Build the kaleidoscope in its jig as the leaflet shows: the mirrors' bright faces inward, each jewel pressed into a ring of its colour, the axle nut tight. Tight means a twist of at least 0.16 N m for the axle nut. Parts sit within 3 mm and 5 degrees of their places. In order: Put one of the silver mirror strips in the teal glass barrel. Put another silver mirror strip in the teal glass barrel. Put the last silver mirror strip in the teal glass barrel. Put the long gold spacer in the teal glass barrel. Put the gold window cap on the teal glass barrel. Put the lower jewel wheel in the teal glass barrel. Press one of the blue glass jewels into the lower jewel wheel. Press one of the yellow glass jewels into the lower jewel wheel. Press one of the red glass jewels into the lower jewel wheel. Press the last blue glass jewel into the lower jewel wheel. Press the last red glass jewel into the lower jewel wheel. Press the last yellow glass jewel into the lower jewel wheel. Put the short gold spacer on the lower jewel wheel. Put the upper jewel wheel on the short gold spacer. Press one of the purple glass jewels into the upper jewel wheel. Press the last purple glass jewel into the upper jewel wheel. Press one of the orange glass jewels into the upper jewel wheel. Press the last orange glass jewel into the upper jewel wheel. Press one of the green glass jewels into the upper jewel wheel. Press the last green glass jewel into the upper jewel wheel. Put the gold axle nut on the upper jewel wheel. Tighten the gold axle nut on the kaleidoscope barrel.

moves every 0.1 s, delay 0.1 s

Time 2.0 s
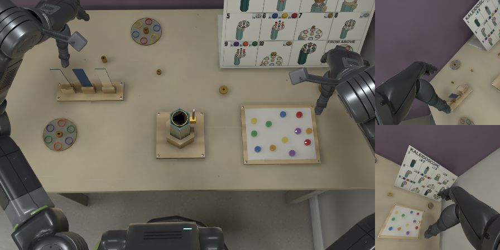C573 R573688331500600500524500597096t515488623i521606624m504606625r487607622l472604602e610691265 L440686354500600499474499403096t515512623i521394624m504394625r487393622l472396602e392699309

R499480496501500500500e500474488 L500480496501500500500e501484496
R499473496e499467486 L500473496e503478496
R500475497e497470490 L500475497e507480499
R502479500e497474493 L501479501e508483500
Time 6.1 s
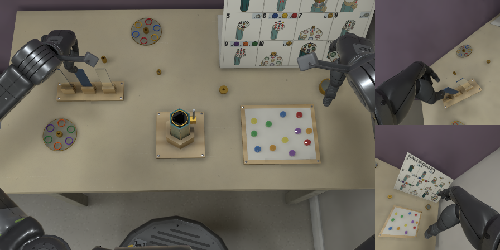C573 R573675331501600500524500597096t515488623i521606624m504606625r487607622l472604602e610673258 L430724360500600499500499400014t515474624i516434625m506456574r490459566l478460559e375704289

Lt500501501
Lm500500501r500500501l500500501
hold
hold
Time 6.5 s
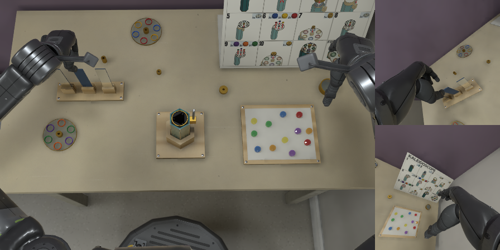C573 R573675331501600500524500597096t515488623i521606624m504606625r487607622l472604602e610673258 L430724360500600499500499400014t515474625i515434625m506456575r490460566l478461560e375704289

hold
hold
L501497498
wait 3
L500502498t500496500i500503501
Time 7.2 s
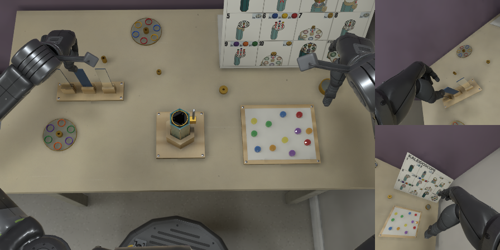C573 R573675331501600500524500597096t515488623i521606624m504606625r487607622l472604602e610673258 L430723360500600499500499400014t515474625i515433625m506456574r490460566l478461560e375704289

L499507498t500493499i500503500
L498512497501499500500t501484496i502513497m500500497r500500498l501500498
L498515497t500496499i500504499m500500499r499500500l501500500
L499516497t500503501i500499501m500500501r500500501
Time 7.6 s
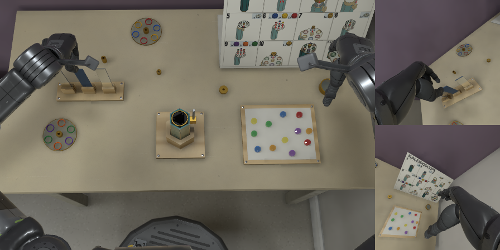C573 R573675331501600500524500597096t515488623i521606624m504606625r487607622l472604602e610673258 L430727360500600500501500400000t516463623i516441624m506456573r490460565l479461559e374705288

L500516498m500500502r500500501l500500501
L500512498
L501507499
L501503499
